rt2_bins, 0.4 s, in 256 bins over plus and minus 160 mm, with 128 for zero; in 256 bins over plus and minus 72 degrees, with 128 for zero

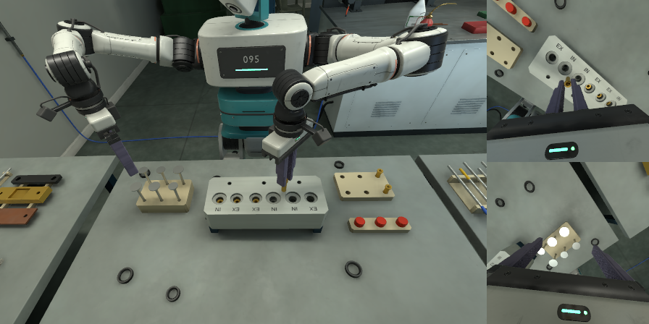R 419 -356 227, 0 0 -100, -71 -71 0, 128. L 447 101 186, -1 1 -100, 78 -63 -1, 17. Base. Camera 861 58 664, -70 -11 -71, -9 99 -7

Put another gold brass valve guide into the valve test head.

0 128 128 128 128 128 128 0 140 109 119 128 128 128 254 128 128 128
